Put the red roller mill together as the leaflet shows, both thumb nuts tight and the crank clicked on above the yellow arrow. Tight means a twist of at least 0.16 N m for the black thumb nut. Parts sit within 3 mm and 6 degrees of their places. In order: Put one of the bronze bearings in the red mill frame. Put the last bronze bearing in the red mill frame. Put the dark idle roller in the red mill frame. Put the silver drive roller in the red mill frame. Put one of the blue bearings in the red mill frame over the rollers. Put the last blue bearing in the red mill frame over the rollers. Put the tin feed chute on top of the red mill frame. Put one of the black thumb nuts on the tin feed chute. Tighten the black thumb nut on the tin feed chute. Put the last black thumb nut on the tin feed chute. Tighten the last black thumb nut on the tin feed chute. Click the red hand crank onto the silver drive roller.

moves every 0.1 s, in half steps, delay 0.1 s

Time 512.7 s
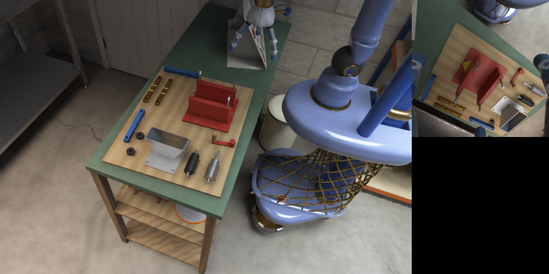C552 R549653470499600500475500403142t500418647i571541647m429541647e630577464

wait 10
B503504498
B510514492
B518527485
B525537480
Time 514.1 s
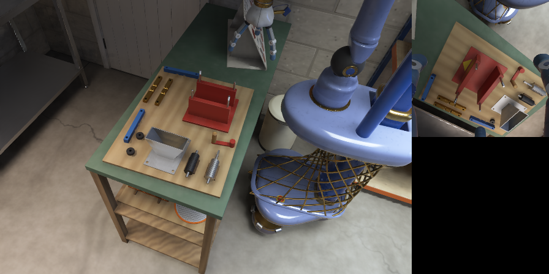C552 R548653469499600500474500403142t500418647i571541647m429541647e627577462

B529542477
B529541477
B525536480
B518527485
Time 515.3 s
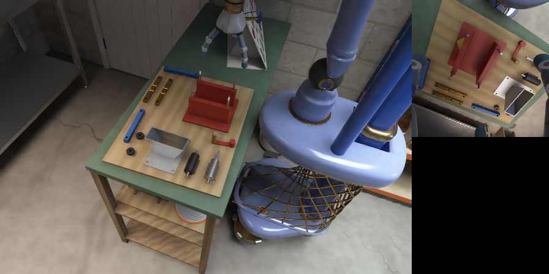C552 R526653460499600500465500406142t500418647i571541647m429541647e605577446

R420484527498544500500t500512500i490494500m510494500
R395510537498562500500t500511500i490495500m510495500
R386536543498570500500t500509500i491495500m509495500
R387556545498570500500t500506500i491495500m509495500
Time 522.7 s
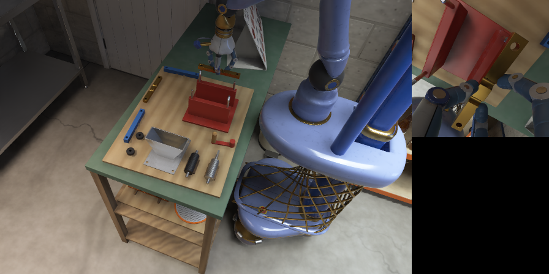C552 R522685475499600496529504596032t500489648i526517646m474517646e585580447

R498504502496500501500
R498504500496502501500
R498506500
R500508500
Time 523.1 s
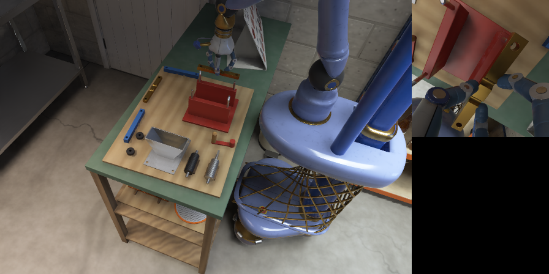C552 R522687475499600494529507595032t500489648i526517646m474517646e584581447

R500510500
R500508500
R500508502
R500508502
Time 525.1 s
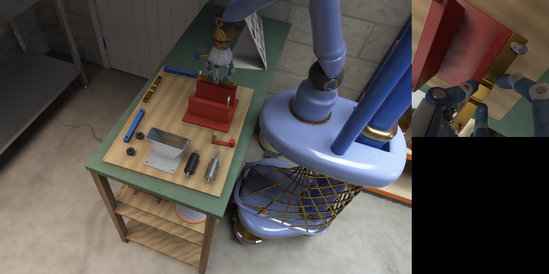C552 R522699475499600493529507595032t500489648i526517646m474517646e576584447

R500508502
R500508500
R500508500
R500508500
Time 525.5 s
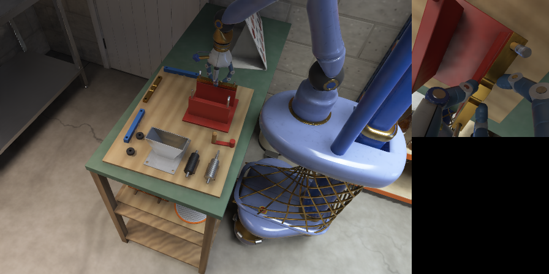C552 R522701475499600493529507595032t500489648i526517646m474517646e575584448

hold
R502500500
hold
hold
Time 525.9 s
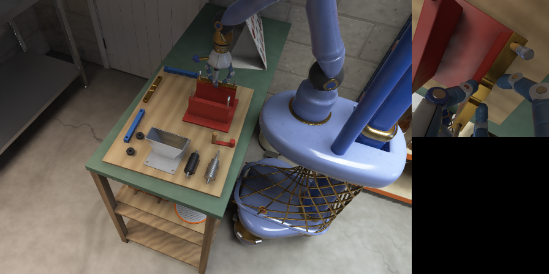C552 R522702475498600493529507595032t500489648i526517646m475517646e574585448

R502502500t500510495i500499500m500499500
R500502502t500499500i499500500m501500500
R501502504i501500500m499500500
R501500506t500498500i502500500m498500500
R503496503t500499499i503500500m497500500
R502490502t500499499i503501500m497501500
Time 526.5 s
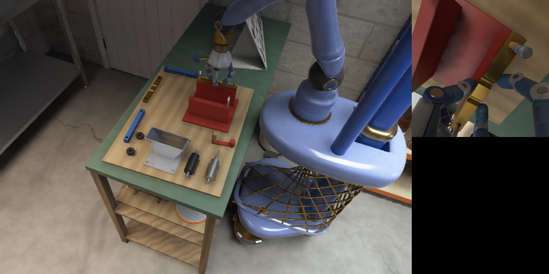C552 R522702475499600493529507595036t500485649i527518646m474518646e574585448

R500476502t500490498i508504500m492503500
R498458502500498500500t500482497i508504500m492503500
R489440506500492500500t500483498i505502500m494502500
R475428516500482502500t500491500i501499500m499500500
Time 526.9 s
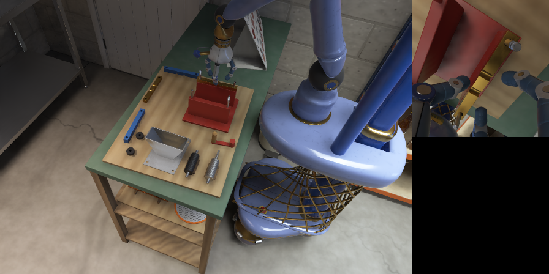C552 R522697476498600493529507596051t500476647i533521647m467520646e577583448

R442440533502466502500t500498501i498498500m502498500
R410460550504452501500t500501501i497498500m503498500
R391482556504442501500i496498500m504497500
R387496553503434503500i496497500m504497500
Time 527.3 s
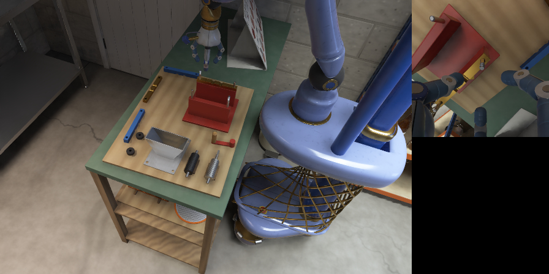C552 R507684484499600495500505600056t500467647i533519647m467519646e574585449

R380502542503430503500i496497500m504497500
R375504529505428505500i496498500m503498500
R372506513505424505500
R371510501505424503500
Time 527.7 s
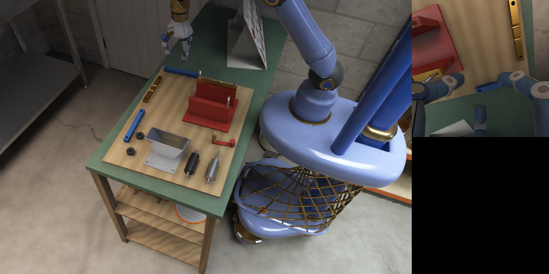C552 R482683492500600497449502586049t500468647i528517647m471516646e554598457

R382534495503430503500
R398564491503436503500
R429590493503442503500
R458604495503452503500
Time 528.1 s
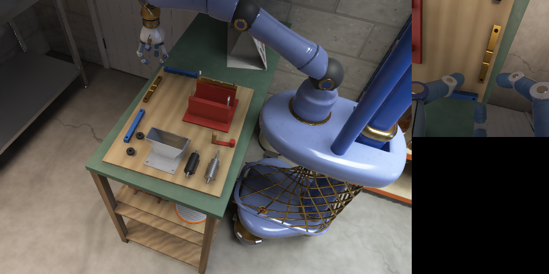C552 R458693491501600500414501551048t500468647i527516647m472516646e536623464

R479592498501468504500
R490572500500482502500
R496544501
R498522498500498502500
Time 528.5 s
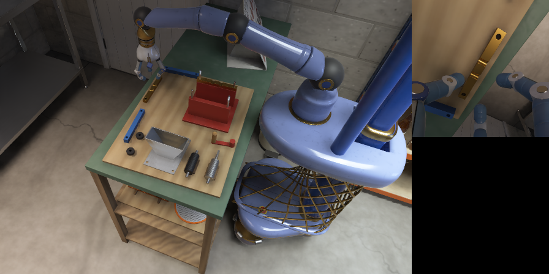C552 R454710491500600501405500532048t500468647i527516647m472516646e531636465

hold
R500502500
hold
hold
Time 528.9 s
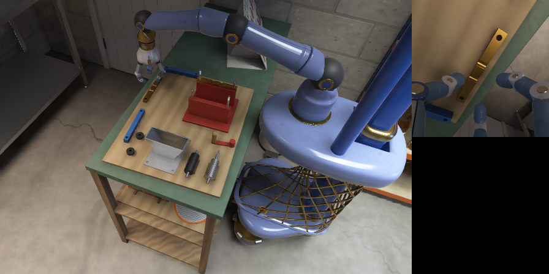C552 R454712491499600501405499531048t500468647i527516647m472516646e531636465

R500518502
R500536502
R500548502
R502552502
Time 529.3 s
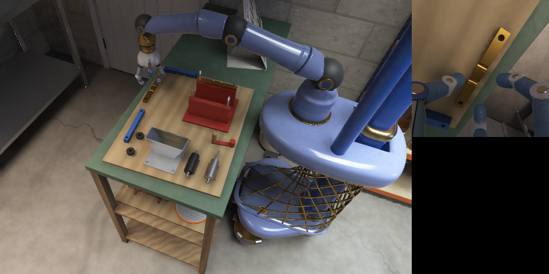C552 R454717491499600501405499531048t500468647i527516647m472516646e530638466

R502544500500498500500
R500534500
R498520500
R500510500
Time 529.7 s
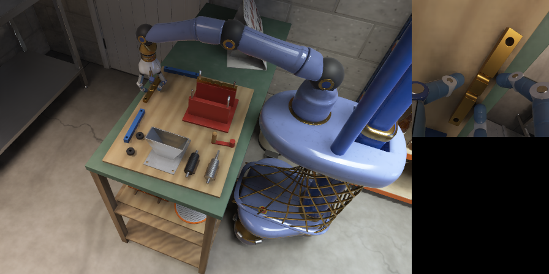C552 R454726492499600501405499530048t500468647i527516647m472516646e529643466

R500504500
hold
hold
hold
Rt500509503i499499500m502499500
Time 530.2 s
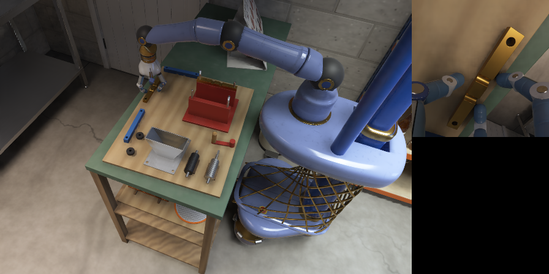C552 R454727492499600501405499531048t500468647i527516647m472516646e529643466

Rt500516498
Rt500518497
Rt500520493
Rt500518494
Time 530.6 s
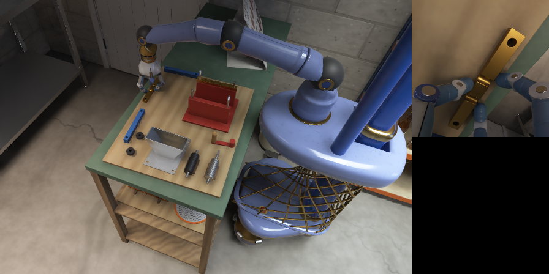C552 R454727492499600501405499531036t500483646i527516646m474515646e529643466

Rt500516494
Rt500515495i499496500m500496500
Rt500516494i499491499m500492500
Rt500517493i498486498m501488499
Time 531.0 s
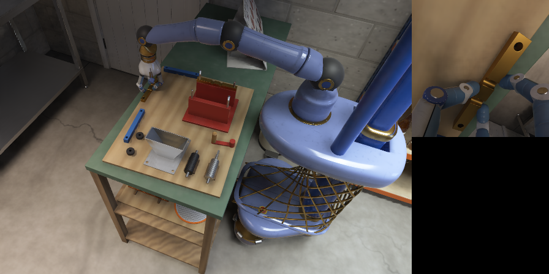C552 R454727492499600501405499531034t500491645i527520647m474520647e529643466

Ri497484497m502485498
Ri495483497m503484497
hold
R502500500
R502496500
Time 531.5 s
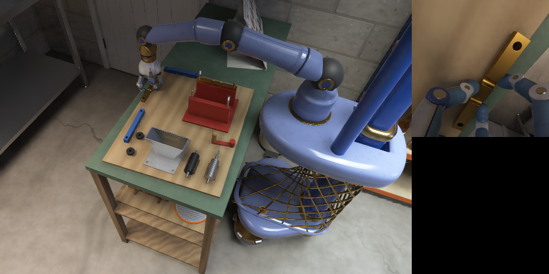C552 R454727492499600501405499531033t500490647i526518647m474518647e529643466

R502488500
R500466500500496500500
R500440498500490500500
R503410495500478500500
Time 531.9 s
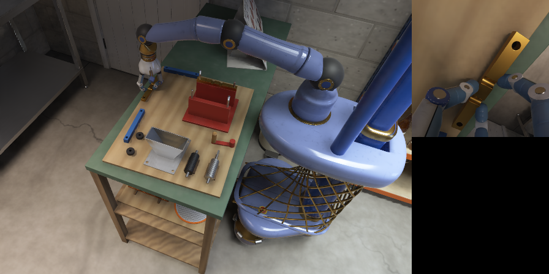C552 R454724492499600501404499529033t500489648i526518648m473517647e529641466

R510390492502466500500
R526382486502454500500e527420482
R540384477502444498500e538408478
R554394466502438498500e552394477
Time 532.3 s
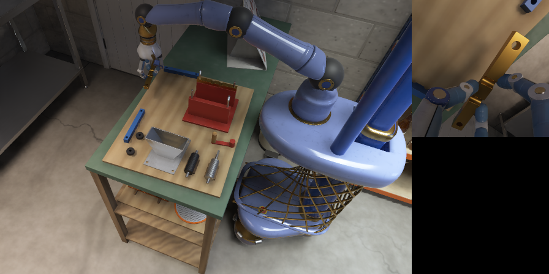C552 R457702490499600501400499505033t500489648i526518648m473517647e534628464

R571406458502434498500e566390474
R585428447501432496500e578394471
R593448437501430496500e586404471
R600470434501430496500
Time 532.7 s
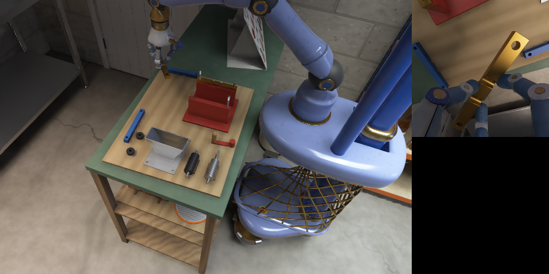C552 R471683481499600502409500458033t500489648i526517648m473517647e548604458

R606486430501432496500
R608496430501436496500
R606500432501440494500
R601502435499450494500
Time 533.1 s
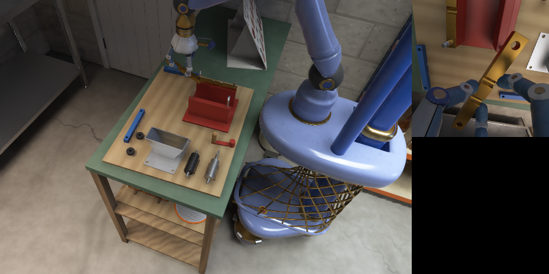C552 R493679466499600503441502419033t500489648i526517648m474517647e569588452

R592504441499460496500
R570510456499474496500
R545516472499486496500
R522516487
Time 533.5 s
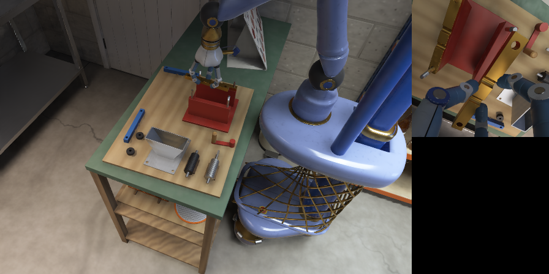C552 R512681454499600504468503405033t500489648i526517648m474517647e584581448

R507514494500498498500
R502512498
R500510500
hold
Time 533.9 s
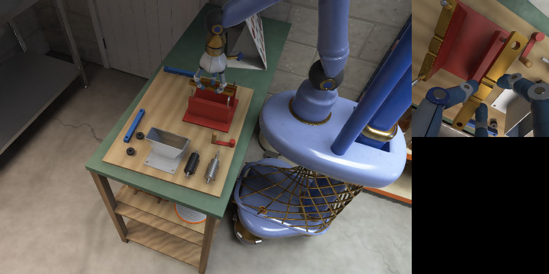C552 R515685452501600504471504404033t500489648i526517648m474517647e584581448

hold
R500498500
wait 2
R498502500500498500500
R498506500500498498500
R498506500
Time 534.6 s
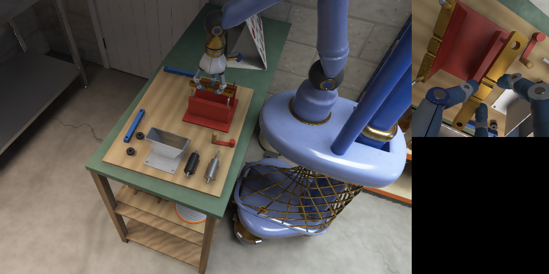C552 R515685452501600503471503404033t500489648i526517648m474517647e584581448

R500508500
R500508500
R500508500
R500508502
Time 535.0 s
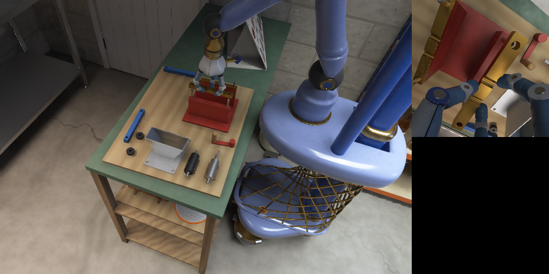C552 R514688452502600503471504404033t500489648i526517648m474517647e582582448

R500508502
R500508500
R502508500
R502508500
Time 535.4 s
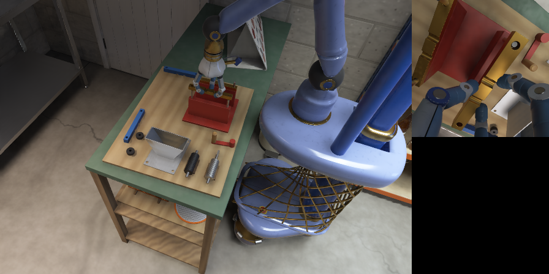C552 R514690452502600503471504404033t500489648i526517648m474517647e581582448

R500508500
R500510500
R500510500
R500508500
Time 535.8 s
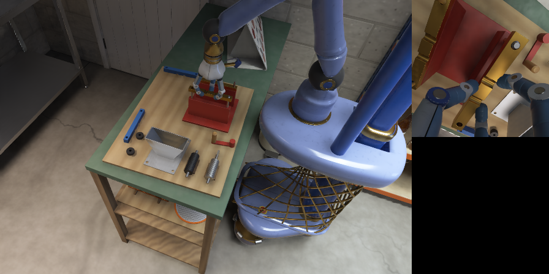C552 R514693452502600503471504404033t500489648i526517648m474517647e579582449

R500508500
R502508500
R502508500
R500508500
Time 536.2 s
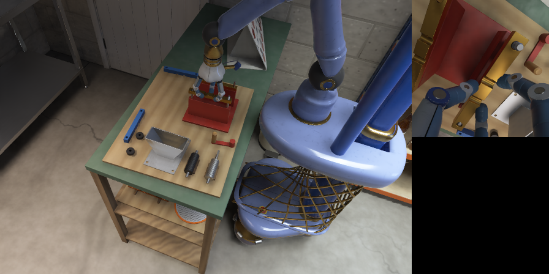C552 R514695452502600503471504404033t500489648i526517648m474517647e578583449

R500508500
R500508500
R500508500
R500508500
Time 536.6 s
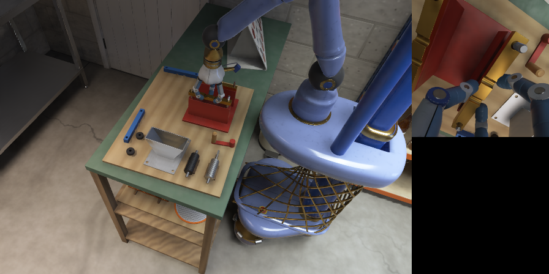C552 R514697452502600503471504404033t500489648i526517648m474517647e577584449

R500510500
R502510500
R500508500
R500508500
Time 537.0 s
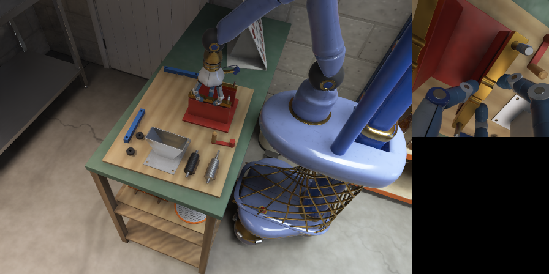C552 R514700452502600503471504404033t500489648i526517648m474517647e575584449

R500508500
hold
hold
R500500500t500514493i500498499m500498499
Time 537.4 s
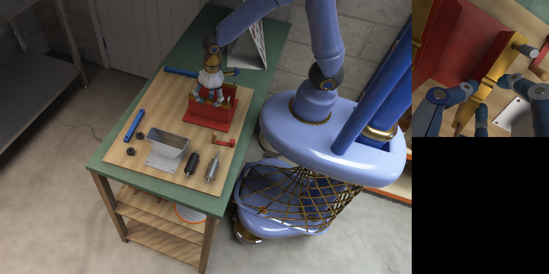C552 R514702452502600503471504404033t500489648i526517648m474517647e574585449

R500500498t500505498i500499500m500499500
R499500496t500499500i501500500m499500500
R499498496t500498500
R499494496t500498500i502500500m498500500
R499490496t500499499i503501500m497501500
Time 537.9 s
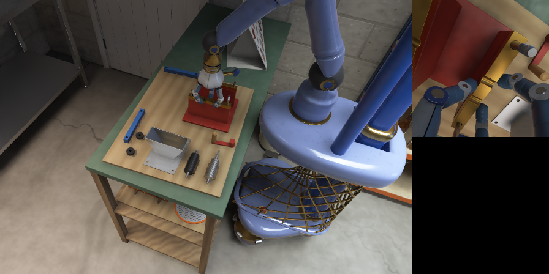C552 R514701452502600503472504404036t500486649i526518648m473518647e574585449

R500476498t500495499i505502500m495502500
R497462497t500484497i509503499m491504499
R486456483t500478498i512505499m488505499
R470460465t500477499i514507499m485507499
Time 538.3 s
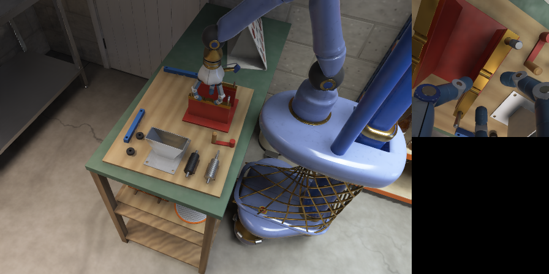C552 R513695450501600503471504404052t500476647i533520647m466521647e577583449

R451474441498502500500t500480500i516508500m484508500
R434488422t500482500i516509500m484509500
R426496414498504502500t500482500i516509500m484509500
R424500412498504502500
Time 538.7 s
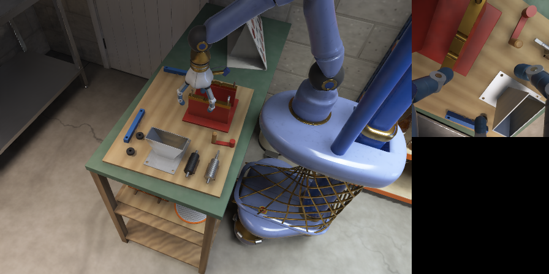C552 R502690437501600503470503405097t500450647i551530647m448530647e572586446

R424500412497504503500i505502499m495503499
R424502414i499499500m501500500
R429506417497502503500i497498500m503498500
R436512422497502503500i496498500m504498500
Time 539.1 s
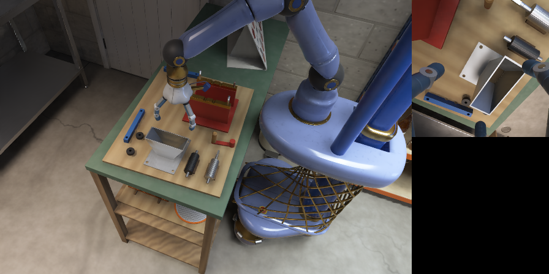C552 R485690418501600501468502405113t500440647i558533647m441534647e558594439

R453522441i496498500m504497500
R470528464498502502500i496498500m504497500e474530473
R486524484m504498500e488514484
R497514495e497504497
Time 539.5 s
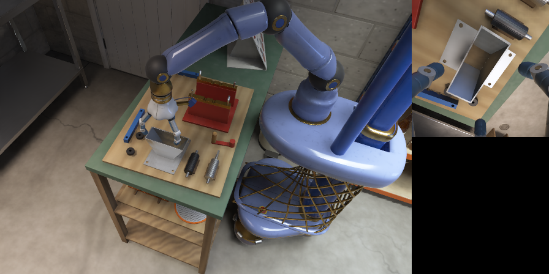C552 R476694407501600500466501406107t500440647i554531647m445532647e548604432

R500506502e502500502
R500502502
hold
hold
R500522502
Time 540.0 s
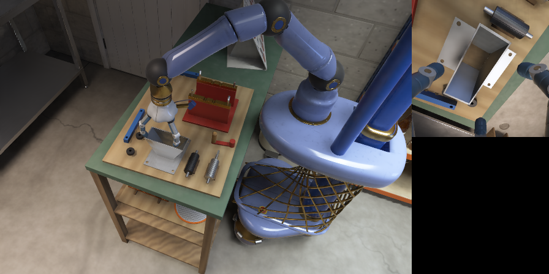C552 R476697406500600500466500406104t500440647i552530647m448531646e548605432

R500544502
R500558502
R502558500498498502500
R502554500
